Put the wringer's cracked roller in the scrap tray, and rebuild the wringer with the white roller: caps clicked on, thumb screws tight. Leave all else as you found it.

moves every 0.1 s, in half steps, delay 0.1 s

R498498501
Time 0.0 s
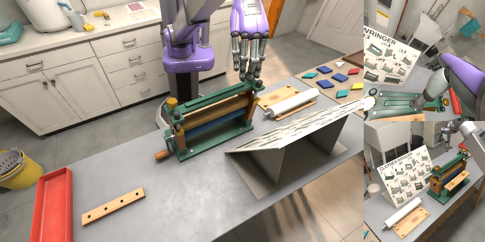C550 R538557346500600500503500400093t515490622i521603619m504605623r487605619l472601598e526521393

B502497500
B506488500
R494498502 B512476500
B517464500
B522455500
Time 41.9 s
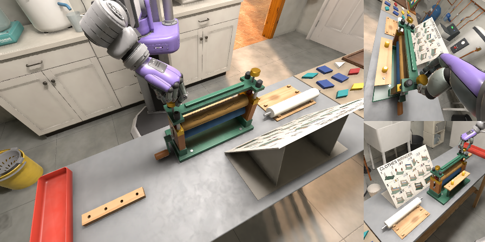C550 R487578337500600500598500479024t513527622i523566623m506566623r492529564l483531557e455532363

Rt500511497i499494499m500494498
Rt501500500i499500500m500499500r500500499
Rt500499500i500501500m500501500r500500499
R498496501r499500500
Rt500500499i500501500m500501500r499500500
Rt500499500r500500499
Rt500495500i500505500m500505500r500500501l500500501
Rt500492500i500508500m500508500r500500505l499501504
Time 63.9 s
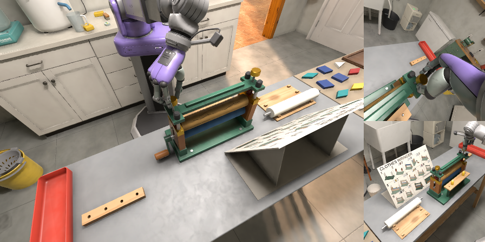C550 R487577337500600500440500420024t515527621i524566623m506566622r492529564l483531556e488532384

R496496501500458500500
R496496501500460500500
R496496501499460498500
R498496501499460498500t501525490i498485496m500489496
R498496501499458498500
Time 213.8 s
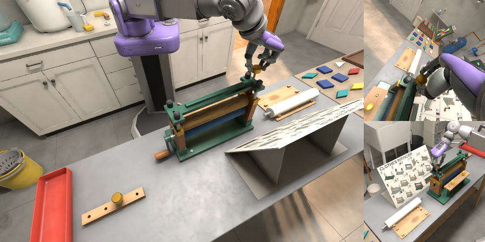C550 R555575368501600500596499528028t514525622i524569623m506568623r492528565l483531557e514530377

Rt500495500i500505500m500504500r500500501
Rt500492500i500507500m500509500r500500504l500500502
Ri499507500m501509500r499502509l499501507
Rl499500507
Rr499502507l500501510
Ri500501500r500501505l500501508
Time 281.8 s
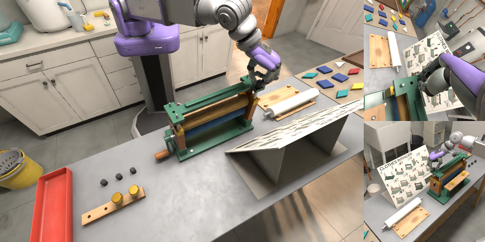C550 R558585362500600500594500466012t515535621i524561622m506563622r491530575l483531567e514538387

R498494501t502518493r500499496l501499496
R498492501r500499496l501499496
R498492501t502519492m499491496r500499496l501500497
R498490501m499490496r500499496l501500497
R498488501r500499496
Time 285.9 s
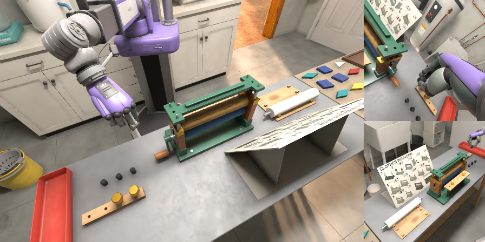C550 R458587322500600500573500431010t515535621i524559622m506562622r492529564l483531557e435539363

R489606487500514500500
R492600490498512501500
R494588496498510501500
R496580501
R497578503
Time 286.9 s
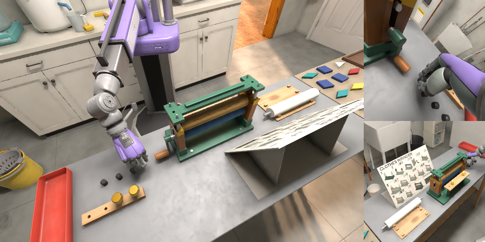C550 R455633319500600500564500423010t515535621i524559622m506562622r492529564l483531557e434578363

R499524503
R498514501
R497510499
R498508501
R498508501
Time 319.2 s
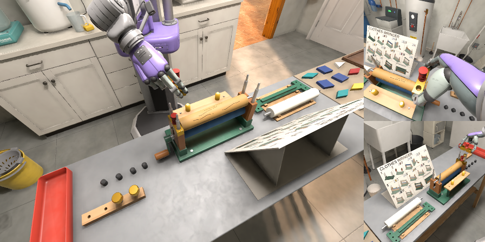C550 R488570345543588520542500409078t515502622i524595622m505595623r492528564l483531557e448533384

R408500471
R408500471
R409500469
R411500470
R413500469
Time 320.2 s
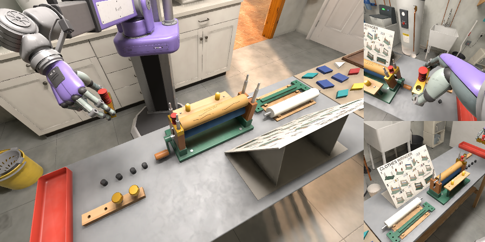C550 R442571329543588520542500409078t515502622i524595622m505595623r492528564l483531557e410533367

R412512476
R420526481
R441546492
R463564499
R481572505
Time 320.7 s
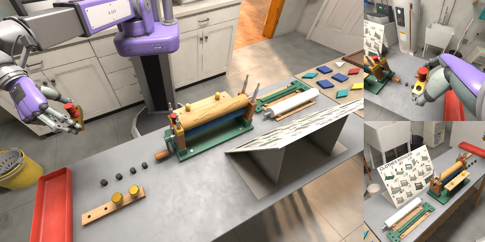C550 R421577323543588520542500409078t513502622i524595622m506595623r492528564l483531557e393538360

R483574506
R483576506
R483576506
R486576508t504532497
R488576509
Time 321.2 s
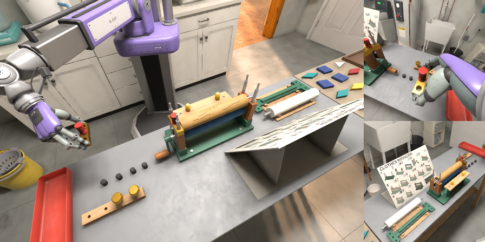C550 R416598324543588520542500409078t513502622i524595622m506595623r492528564l483531557e389555361

R490574508
R490570506
R493560505
R497550503
R498542501
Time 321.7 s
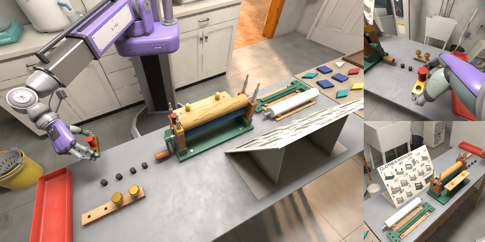C550 R414617325543588520542500409078t514502622i524595622m506595623r492528564l483531557e387572362

R498542501
R501540502
R505544502
R505544502
R503544501
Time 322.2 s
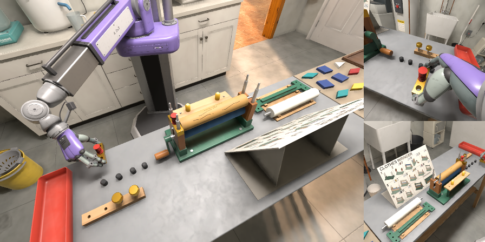C550 R414630325543588520542500409078t514502622i524595622m506595623r492528564l483531557e387582362

R498534501
R499524503
hold
R499500503
hold
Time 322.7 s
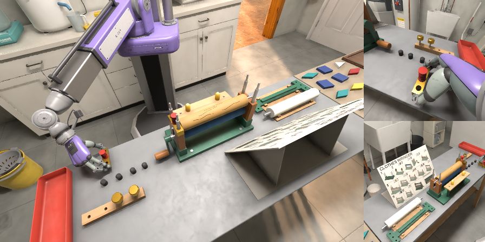C550 R415638325543588520542500409078t514502622i524595622m506595623r492528564l483531557e387589362

hold
R498498501
R498502501
R498504501
R500504500
R501504502
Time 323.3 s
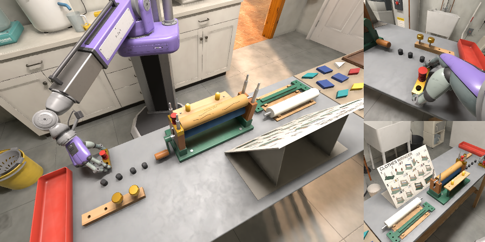C550 R414639325543588520542500409078t514502622i524595622m506595623r492528564l483531557e387590362

R501504502499498503500
R499504503
R499504503
hold
hold
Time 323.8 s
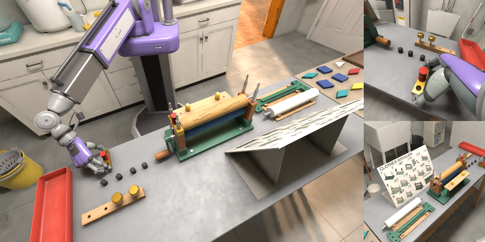C550 R414641325542589519543500410078t515502622i524595622m506595623r492528564l483531557e387591361

R501502502t502524499i499489502m500487500
Rt501508500i500496501m500496500r500500499
Rt500499500i500499500m500501500r500499500
Ri500501500r499500500
Rm500501500r500500499
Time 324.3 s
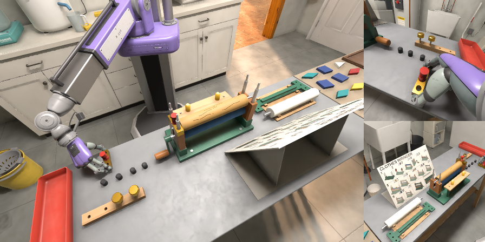C550 R414641325542589520543500410082t515499622i524597621m506596623r492528565l483531557e387591361

Rt500500501i500501500m500501500r500500499
Rt500498500i500502499m500503500
Rt500492499i500505498m500506500r500500503l500500503
Rt500491499i499506498m500507500r500501506l500500505
Ri499504499l500501510
Rr499502508l500500505
Rm500501500
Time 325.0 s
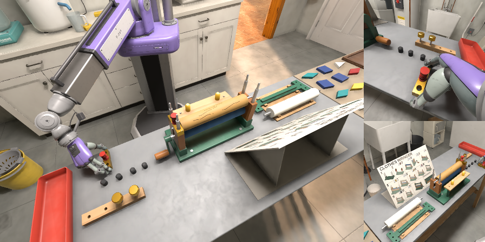C550 R415641325542589520543500410093t514490622i524603619m506604623r492529570l483531562e387591361

Rr499502505l500501502
Rl500501506
Rr500501502
hold
hold
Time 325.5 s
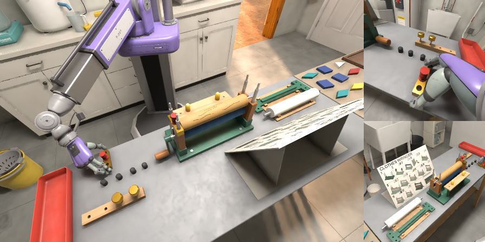C550 R415641325542589520543500410093t514490622i524604619m506605623r491532578l482532570e387591361

Rt501500500
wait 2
R503500501
hold
R501498502
hold
R498496501
R500488500
R500478500
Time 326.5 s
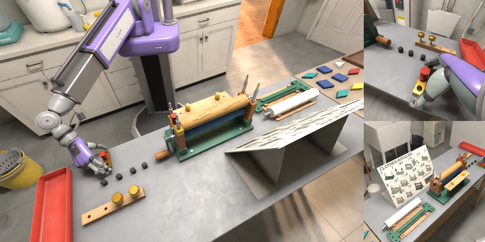C550 R415641325542589520543500410093t515490622i524604619m506605623r491532578l482532570e388591361

R500460500
R498442501
R498432501
R499432503
R501432502
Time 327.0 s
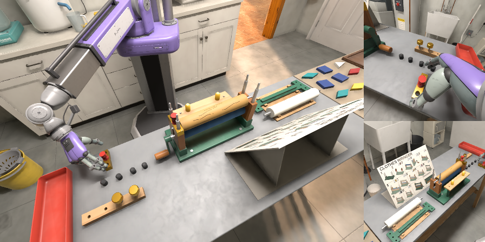C550 R415630325542589520543500410093t515490622i524604619m506605623r491532578l482532570e388582362

R507432502
R518432502
R530430506
R550428507
R564428505
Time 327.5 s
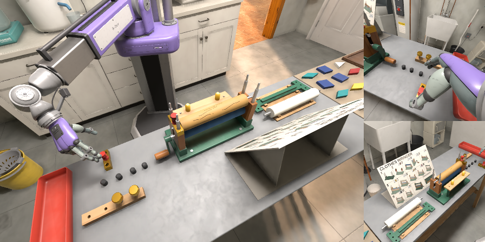C550 R418613325541589520543500410093t515490622i524604619m506605623r491532578l482532570e391567363

R574426508
R575426510
R576426514
R574424515
R572426515
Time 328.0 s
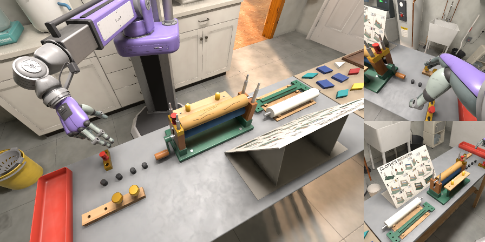C550 R436594327541589520543500410093t515490622i524604619m506605623r491532578l482532570e406551366

R574430515
R580436512
R584444513
R591464514
R600484520
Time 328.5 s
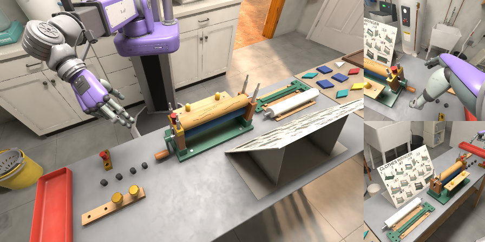C550 R456577331541589520543500410093t515490622i524604619m506605623r491532578l482532570e423537369

R602494521
R598500520
R581510516
R561520513
R533528509
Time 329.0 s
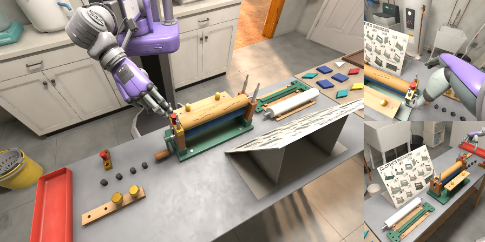C550 R481576335541589520543500410093t515490622i524604619m506605623r491532578l482532570e443537374

R515534507
R505538502
R501540502
R498544501
R498546501
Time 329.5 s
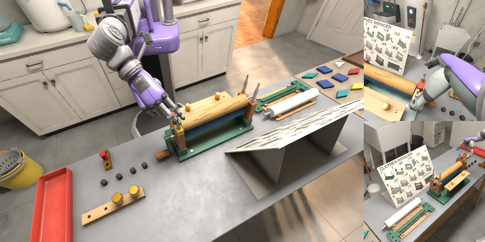C550 R487585336542589520543500410093t515490622i524604619m506605623r491532578l482532570e448544375

R498542501
R498534501
R498530501
R498528501
R496524501
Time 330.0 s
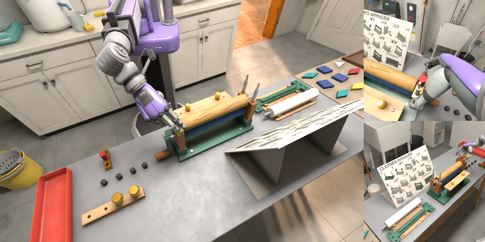C550 R487597336542589520543500410093t515490622i524604619m506605623r491532578l482532570e448554375

R496518501
R498514501
R499512503
R499510503
R497510503
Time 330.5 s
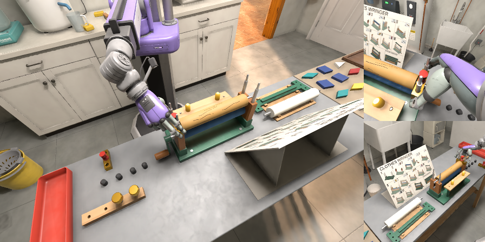C550 R487601336542589520543500410093t515490622i524604619m506605623r491532578l482532570e447558375

R498510501
R498508501
hold
R499500503
hold
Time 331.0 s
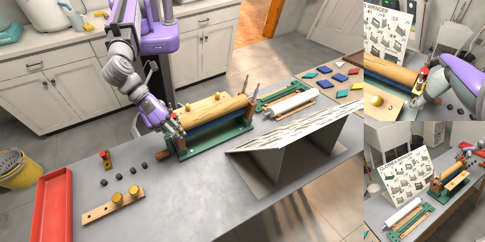C550 R487604336542589520543500410093t515490622i524604619m506605623r491532578l482532570e447559375

hold
Rt500503500i500499501m500499500
Rt500506500i500495501m500495500
Rt500509500i500492502m500492500
Rt500510500i500491502m500490500
Rt500511500i500493502m500489500
Rt500504500i500493502m500489500
Rt500506501i500486502m500498500
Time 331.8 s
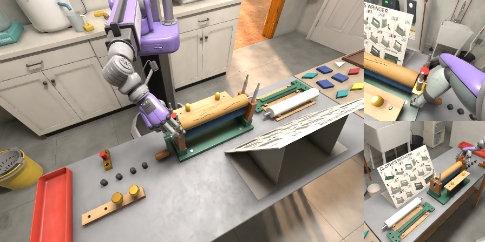C550 R487604336542589520543500410081t516500622i524596621m506595623r491532578l482532570e448559375

Rt500517500i499481502m500493500r500499496l500500498
Rt501529498i499478501m500488500l501499496
Rt501532498i499478501m500488500r500499496
Rr500499496l502500496
Rr500499496l502500496
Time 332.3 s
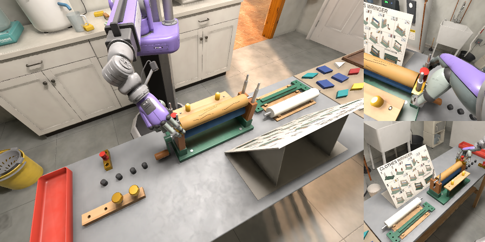C550 R487604336542589520542500409078t515500622i524593622m507593623r491531575l483531566e448559375

Ri498478501r500499496l501500496
Rr500499496l500499496
Rr500499496l500499497
Rr500499496l500500497
Rt502531498r500499496
Rr500500496
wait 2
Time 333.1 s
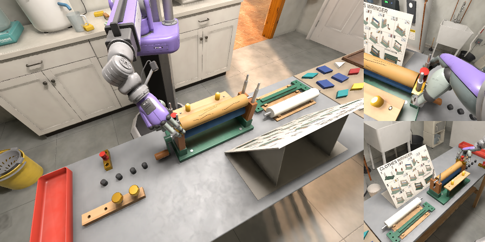C550 R487604336542589520543500409078t515500622i524593622m507593623r492529566l483531557e448559375

R499492503r500500497l501500500
R499484503
R499476503
R497472503499500498500
R496470501t504532498
R496470501
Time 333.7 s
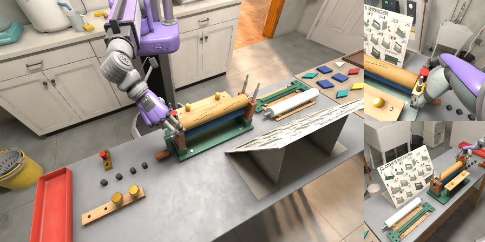C550 R487600336542589520543500410078t514500622i524593622m506593623r492528565l484531557e448557375

R496472501
R498470501
R498472501
R498472501t504531498i498479501
R498474501
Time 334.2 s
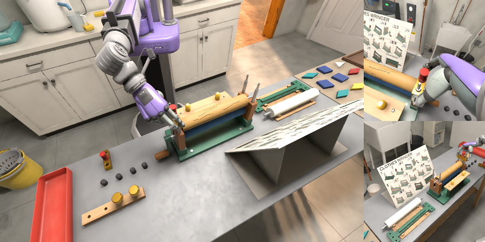C550 R487594336542588520543500410078t515499622i524593622m506593623r492528565l484531557e447551375

R499472503
R497472503502500499500
R497470503
R499470503
R500470504
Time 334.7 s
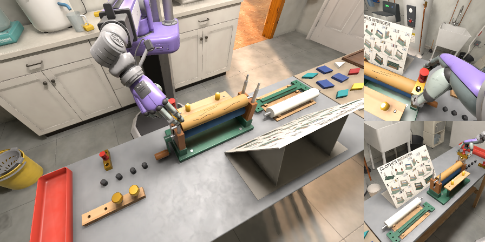C550 R487588336542588520542500409078t516499622i523593622m506593623r492528565l484531557e447546375

R499472503
R499470503
R498472501
R496474501
R496474501
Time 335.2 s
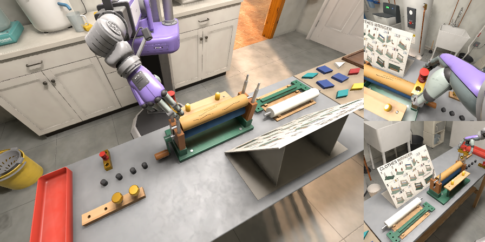C550 R487581336542588520543500409078t516499622i523593622m506593623r492528565l484531557e448541375

R499472503
R498466501
R492462501
R475464501
R456474502
